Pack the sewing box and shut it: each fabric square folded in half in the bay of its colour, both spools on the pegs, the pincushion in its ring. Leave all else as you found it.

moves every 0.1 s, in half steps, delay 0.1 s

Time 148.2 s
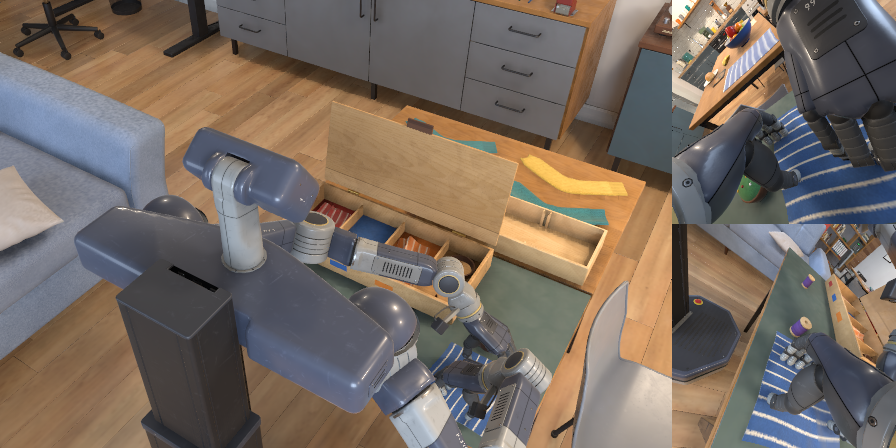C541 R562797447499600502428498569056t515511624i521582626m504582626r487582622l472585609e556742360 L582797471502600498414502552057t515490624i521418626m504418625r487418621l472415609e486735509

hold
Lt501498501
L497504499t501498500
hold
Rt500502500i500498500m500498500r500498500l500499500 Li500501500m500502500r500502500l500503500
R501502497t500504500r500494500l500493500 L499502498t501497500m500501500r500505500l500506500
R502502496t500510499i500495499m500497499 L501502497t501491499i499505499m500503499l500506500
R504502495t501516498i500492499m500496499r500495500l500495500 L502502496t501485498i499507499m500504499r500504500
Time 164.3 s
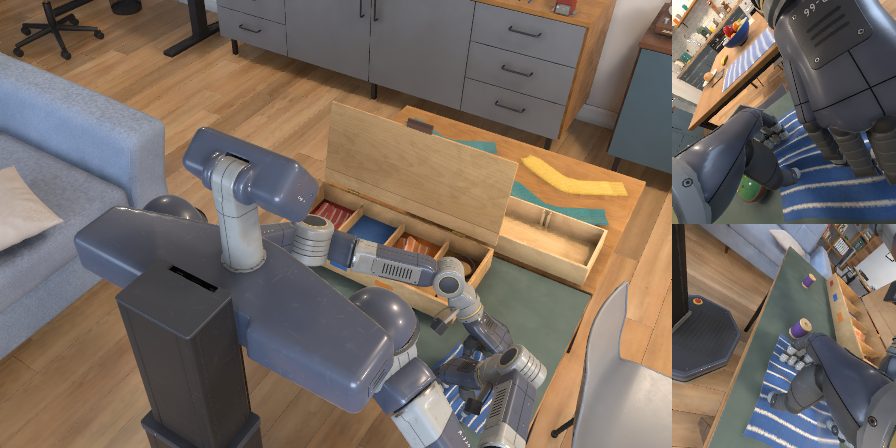C541 R561797449499600501428499569051t515514624i521579625m504582625r487581622l472583609e558741361 L582797471501600500415501552048t515488624i521425626m504424625r487426622l472424609e486736508

R493502504t501515498i500494499m500494499r500495500l500495500 L501502497i500506500m500505500r500505500l500505500
Rt500512499i500494500m500494500r500494500l500494500 Lm500505500
Rt500510499i500495500m500495500r500495500l500495500 L499504498i500502500m500502500
Rt500508499i500495500m500495500r500495500l500495500 Lt501490500i500504499r500503500l500504500
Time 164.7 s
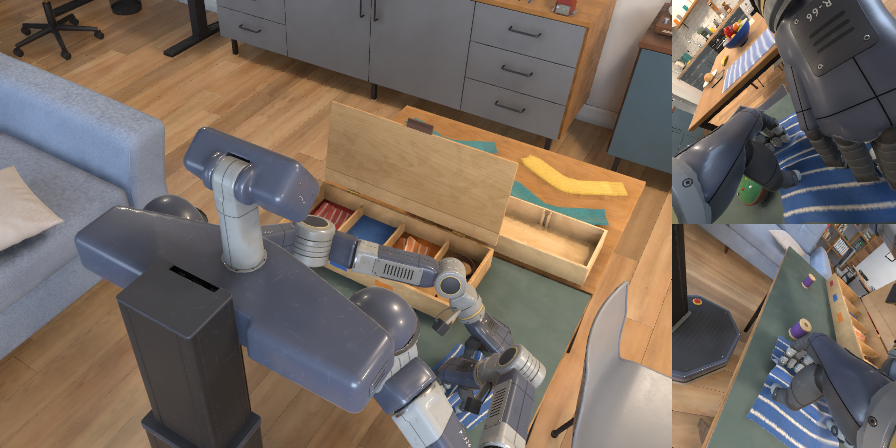C541 R560797449499600501428499569032t516527623i521571624m504575624r487574622l472576609e558741361 L583797471502600499415502552045t515491624i521431626m504430625r487433622l472431609e487736508

Rt500508498i500495499m500495499r500495500l500495500 Lt501484499i500507498m500502499r500503500
Rt500506498i500495499m500495499r500495500l500495500 Lt501480498i500509498m500503499
Rt500505499i500495499m500495500r500495500l500495500 Lt501481498m500504499r500502500l500502500
Lt501483497i500505499m500505499r500504500l500503500
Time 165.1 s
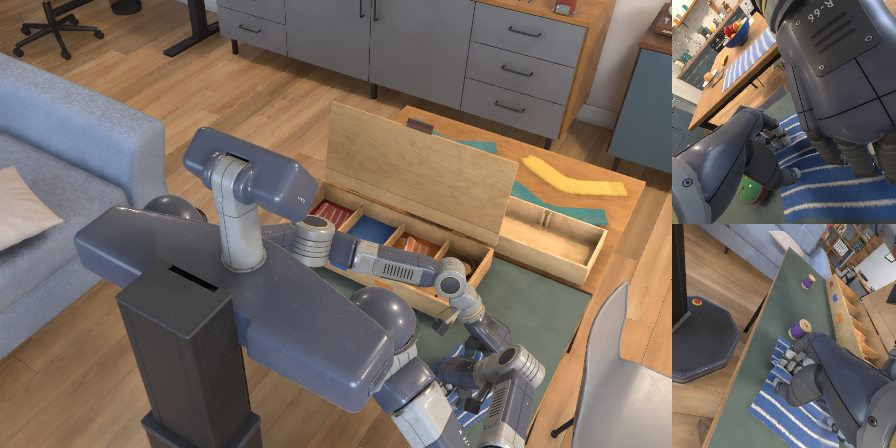C541 R560797449499600501427498569017t516535621i521565624m504569624r487567622l472569609e558742361 L582797471501600500415501552035t515485624i521438624m504432625r487436622l472434609e487736507

Ri500497500m500497500r500498500 Lt501487498i500505500m500505500r500505500l500505500
Rt500503500i500497500m500496500r500497500l501497500 L499502498t501490498i500505499m500505499r500505500l501505500
Lt500492499i500505500m500504500r500504500l501505500
Rt500501500r500497500l500497500 Lt500497500m500504500r500504500l500504500
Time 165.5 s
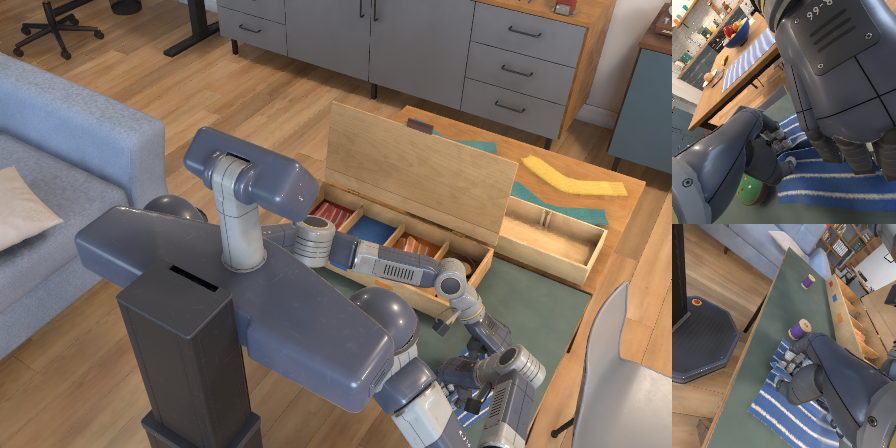C541 R560797449499600501428498569010t516538621i521561624m504565624r487564622l472566609e558742361 L583797471502600500415502552013t516469622i521444624m504438624r487441622l472439609e487736507

Rt500497501i500500501r500497500l500497500 Lt499502501i500502501m500502501r500504500l500504500
Rt499495502i500501501 Lm500502500r500505499l500504500
Rt499495502i500502501 Lt499503501m500502500l500504500
Rt500496502r500499500l500499500 Lt500502501r500503500
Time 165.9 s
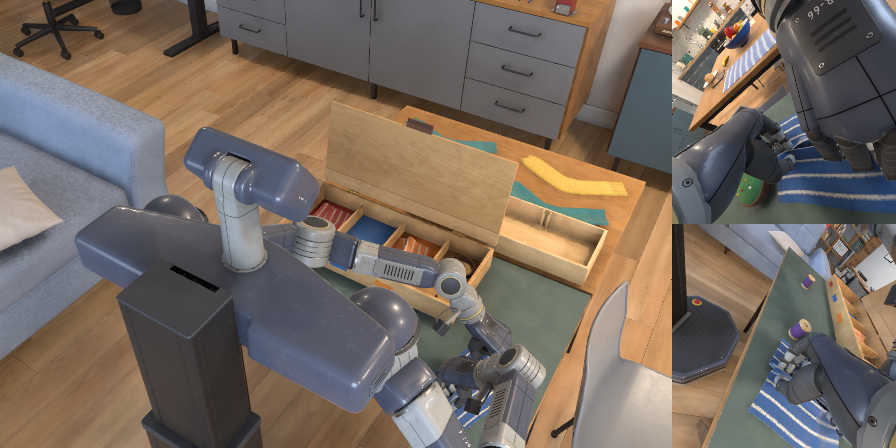C541 R560797449499600501428498569010t516537622i521560624m504564624r487560622l472562609e558742361 L583797471502600499415502552009t516468623i521446624m504441625r487446622l472444609e487736507

Rt500496501m500499501l500499500 Lt500502501r500502500l500502500
Rr500499500 Lm500501501r500502500l500502500
Rt500501500i500499500m500498500r500499500l500499500 Lt500501501i500500501r501500500l500499500
Rt501506498i500496499m500497499 Lt500500501i500497501r500494500l500494500
Rt501507498 L496502500t500496501
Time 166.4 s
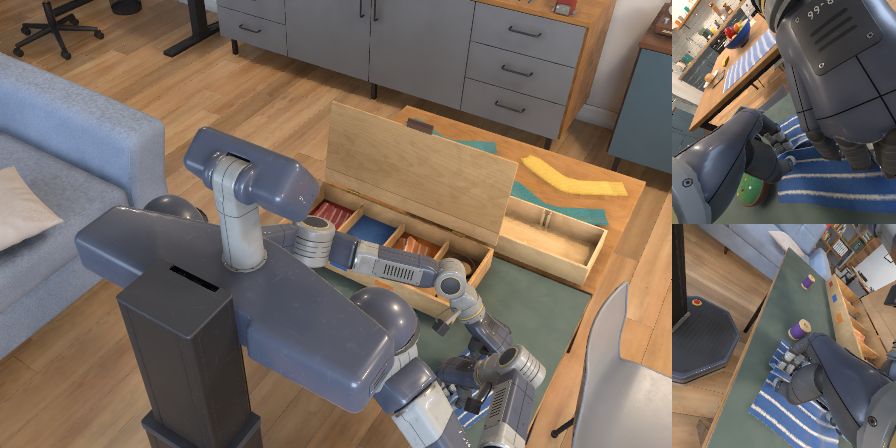C541 R560797449499600501428498569013t515535623i521562625m504563625r487559622l472561609e558742361 L583797471502600499415502552009t515469623i521446625m504443625r487449622l472448609e487736507

Ri500497499r500499500l500499500 Lt500495501
Rm500498500 L497500499t500496500i500500501r500499500
Ri500499500 Lt500494498i500504499m500503499r500507500l500507500
Ri500499500 Lt500490497i500508498m500505499r500508500l500508500
